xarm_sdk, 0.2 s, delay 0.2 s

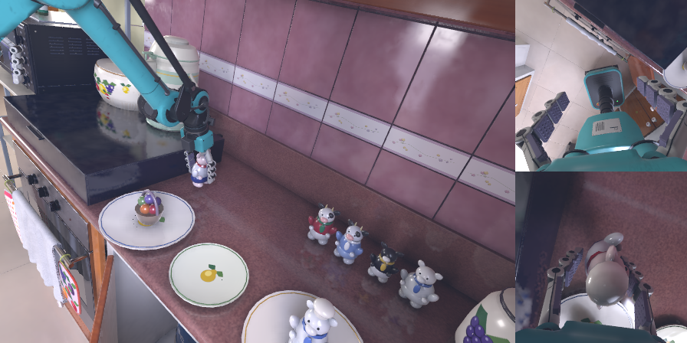R 571 -561 72, 21 -17 -96, -63 -78 0, 66. L 503 -56 291, 0 0 -100, 0 -100 0, 116. Camera -249 -570 560, 86 -17 -48, -9 -98 20
right.set_servo_cartesian([571.1, -560.7, 71.7, 179.8, -15.9, -38.8])
right.set_gripper_position(484)
left.set_servo_cartesian([502.6, -56.1, 290.6, -179.9, 0.1, 0.0])
left.set_gripper_position(850)

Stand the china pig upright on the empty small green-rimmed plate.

right.set_servo_cartesian([564.2, -561.7, 81.9, 179.8, -16.0, -38.8])
right.set_gripper_position(414)
left.set_servo_cartesian([502.6, -56.1, 290.7, -179.9, 0.1, 0.0])
